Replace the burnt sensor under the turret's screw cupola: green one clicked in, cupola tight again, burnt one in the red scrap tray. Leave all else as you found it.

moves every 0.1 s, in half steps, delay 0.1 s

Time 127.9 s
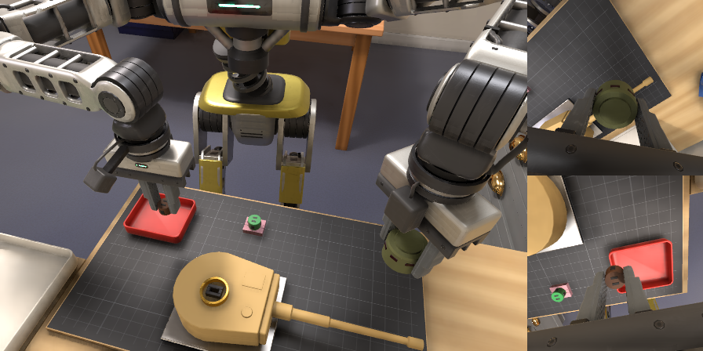C546 R458614340500600500402500521023e393562372 L543596308501600500544500410048e583531367

R474540547
R480542535
R488538519
R494534508e492508507
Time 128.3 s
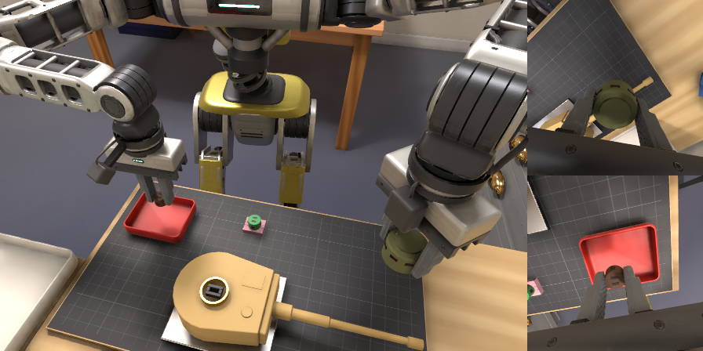C546 R453621350500600500402500521023e386566377 L543596308501600500544500410048e583531367

R499530503 Le502504499
R499520498
R499512498
hold
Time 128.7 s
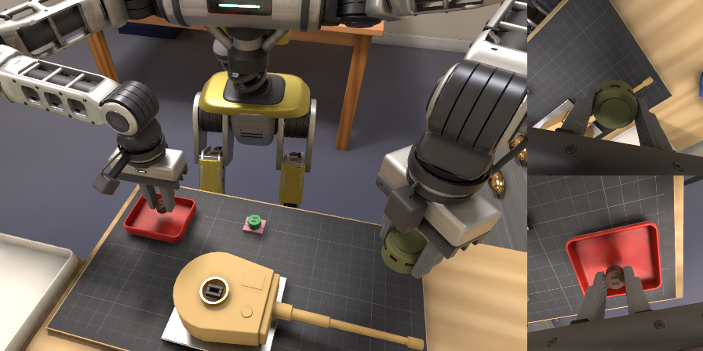C546 R452628351500600500402500521023e385568378 L543597308501600500544500410048e583532367

hold
R500500500
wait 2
R500502500
R500504500
R500506500
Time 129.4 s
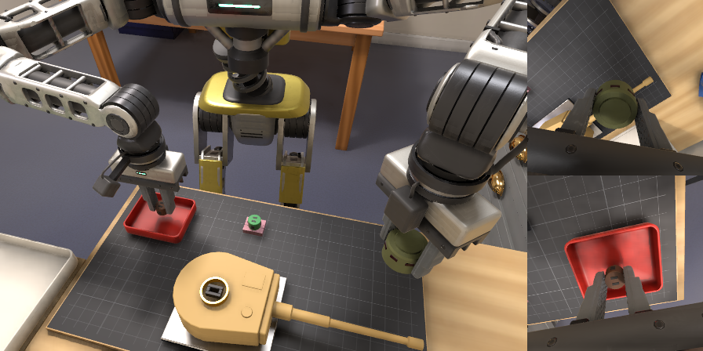C546 R452629351500600500402500521023e385568378 L543596308501600500544500410048e583532367

R500508500
R500508500
R500506500
R499506498
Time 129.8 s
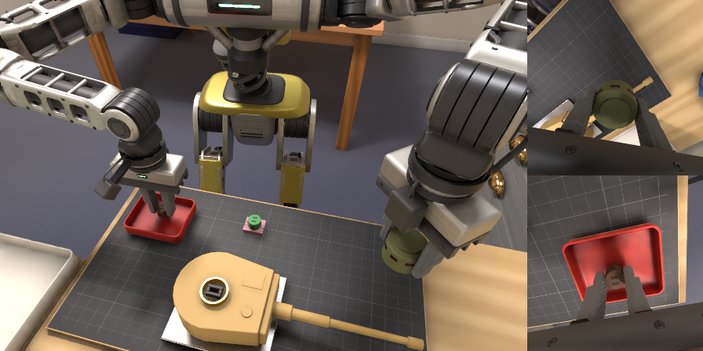C546 R452631351500600500402500521023e385569378 L543596308501600500544500410048e583532367

R499506498
R500504500
R500504500
R500506500
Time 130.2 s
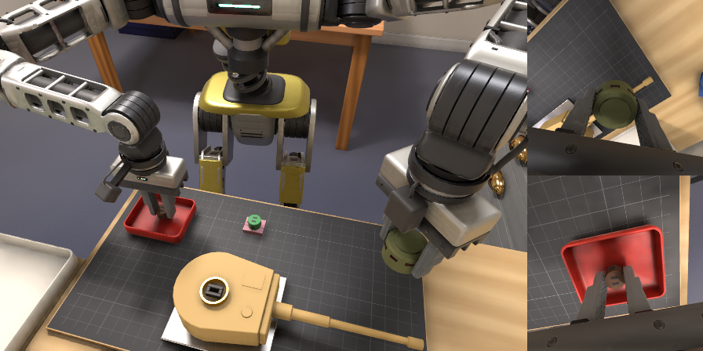C546 R452632351500600500402500521023e385570378 L543596308501600500544500410048e583532367

R499506498
R500500500
hold
hold
hold
